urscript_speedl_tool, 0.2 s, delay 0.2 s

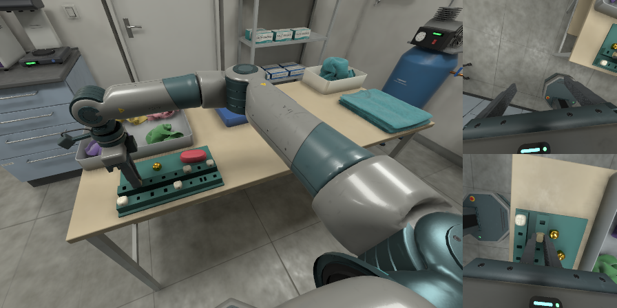R -296 464 361, 0 100 0, -36 0 93, 19. L -551 254 65, 0 100 0, 68 0 73, 128. Base. Head -28 44. Camera 518, 0 69 72, 100 0 0

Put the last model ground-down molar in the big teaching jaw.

speedl(in_tool([-0.030, 0.002, -0.158, 0.00, 0.00, 0.21]), a=5) # right
rq_move(255) # right
speedl(in_tool([0.000, 0.000, 0.000, 0.00, 0.00, 0.00]), a=5) # left
rq_move(0) # left
set_base([0.000, 0.000, 0.00])
set_head([0.00, 0.00])
